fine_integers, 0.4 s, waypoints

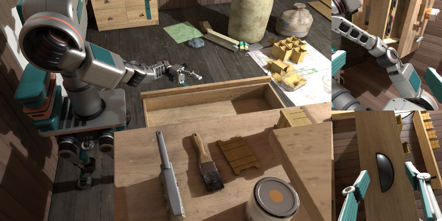R 635 -152 45, 57 -81 12, 0 15 99, 72. L 441 110 333, 0 -85 -53, 0 -53 85, 144. Camera 365 -1098 884, 7 69 -72, 99 -15 -4
63495,-15176,4488,13731,4968,4254,7213,44140,11050,33319,21282,10,-14,14400

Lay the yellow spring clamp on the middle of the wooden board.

63122,-14649,4503,13703,4962,4260,7210,44146,11032,33296,21282,13,-16,14400
